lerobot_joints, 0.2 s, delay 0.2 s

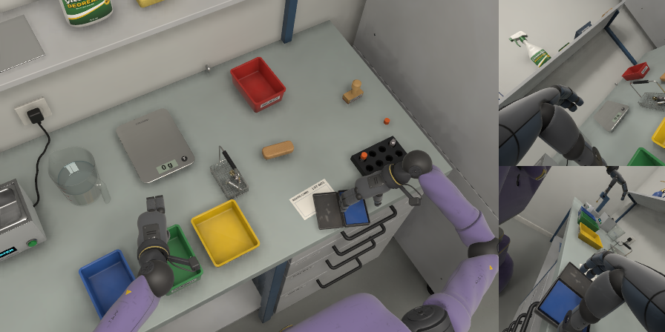R joints 42 69 -12 107 106 -85 -40, 455 -364 74, 2 7 -100, 39 92 7, 82, tips 17 -8 105, 26 89 107, 7 89 107. L joints 147 44 -118 114 64 -46 71, 581 151 254, 43 -13 -89, -85 26 -45, 83, tips 16 11 104, 26 -92 107, 7 -92 107. Torso joints 260. Camera 78 245 1393, 41 -26 -87, -48 -87 4
{"right_j1.pos": 41.8, "right_j2.pos": 69.0, "right_j3.pos": -11.7, "right_j4.pos": 106.9, "right_j5.pos": 106.1, "right_j6.pos": -84.9, "right_j7.pos": -39.6, "right_grip.pos": 99, "right_thumb_x.pos": 16.5, "right_thumb_y.pos": -8.3, "right_thumb_z.pos": 105.0, "right_index_x.pos": 26.3, "right_index_y.pos": 89.5, "right_index_z.pos": 107.0, "right_middle_x.pos": 7.2, "right_middle_y.pos": 89.5, "right_middle_z.pos": 107.0, "left_j1.pos": 147.3, "left_j2.pos": 44.3, "left_j3.pos": -117.9, "left_j4.pos": 114.3, "left_j5.pos": 64.5, "left_j6.pos": -46.2, "left_j7.pos": 70.6, "left_grip.pos": 100, "left_thumb_x.pos": 16.5, "left_thumb_y.pos": 11.0, "left_thumb_z.pos": 104.1, "left_index_x.pos": 26.3, "left_index_y.pos": -92.2, "left_index_z.pos": 106.8, "left_middle_x.pos": 7.2, "left_middle_y.pos": -92.2, "left_middle_z.pos": 106.8, "t1.pos": 259.8}

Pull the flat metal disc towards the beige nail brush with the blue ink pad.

{"right_j1.pos": 22.9, "right_j2.pos": 72.7, "right_j3.pos": 4.4, "right_j4.pos": 108.5, "right_j5.pos": 113.1, "right_j6.pos": -76.7, "right_j7.pos": -43.4, "right_grip.pos": 58, "right_thumb_x.pos": 16.6, "right_thumb_y.pos": 10.4, "right_thumb_z.pos": 105.6, "right_index_x.pos": 26.3, "right_index_y.pos": 70.3, "right_index_z.pos": 106.5, "right_middle_x.pos": 7.2, "right_middle_y.pos": 70.3, "right_middle_z.pos": 106.5, "left_j1.pos": 147.2, "left_j2.pos": 44.3, "left_j3.pos": -118.0, "left_j4.pos": 114.3, "left_j5.pos": 64.3, "left_j6.pos": -46.1, "left_j7.pos": 70.7, "left_grip.pos": 100, "left_thumb_x.pos": 16.5, "left_thumb_y.pos": 11.1, "left_thumb_z.pos": 104.5, "left_index_x.pos": 26.3, "left_index_y.pos": -92.4, "left_index_z.pos": 106.7, "left_middle_x.pos": 7.2, "left_middle_y.pos": -92.4, "left_middle_z.pos": 106.7, "t1.pos": 260.5}
